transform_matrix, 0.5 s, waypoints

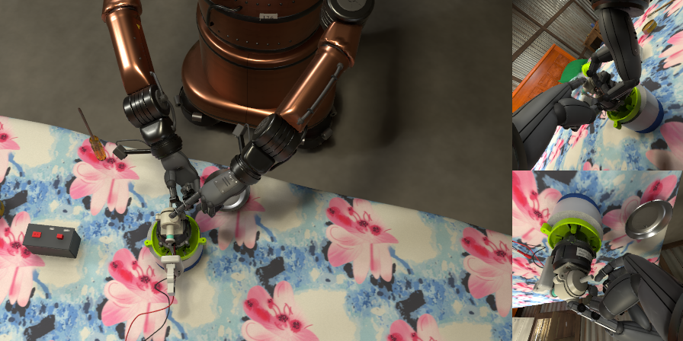R 751 17 173, 91 40 -7, -26 43 -86, 4, tips 15 28 90, 15 51 92, 5 37 62, -8 34 56. L 732 61 159, 23 -17 -96, -71 64 -28, 5, tips 19 -60 89, 23 -121 82, 4 -34 54, -8 -32 49. Camera 1172 264 1273, -44 -11 -89, -25 97 1
right matrix: 0.313 -0.258 0.914 0.751 -0.809 0.431 0.399 0.017 -0.497 -0.865 -0.074 0.173; gripper: 0.004; thumb: 0.015 0.028 0.090; index: 0.015 0.051 0.092; middle: 0.005 0.037 0.062; ring: -0.008 0.034 0.056
left matrix: -0.663 -0.713 0.227 0.732 -0.748 0.641 -0.170 0.061 -0.025 -0.283 -0.959 0.159; gripper: 0.005; thumb: 0.019 -0.060 0.089; index: 0.023 -0.121 0.082; middle: 0.004 -0.034 0.054; ring: -0.008 -0.032 0.049

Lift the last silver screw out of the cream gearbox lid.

right matrix: 0.313 -0.259 0.914 0.756 -0.810 0.430 0.399 0.017 -0.497 -0.865 -0.075 0.173; index: 0.015 0.052 0.092
left matrix: -0.665 -0.714 0.217 0.730 -0.746 0.647 -0.159 0.061 -0.027 -0.267 -0.963 0.155; gripper: 0.008; thumb: 0.019 -0.059 0.089; index: 0.022 -0.126 0.074
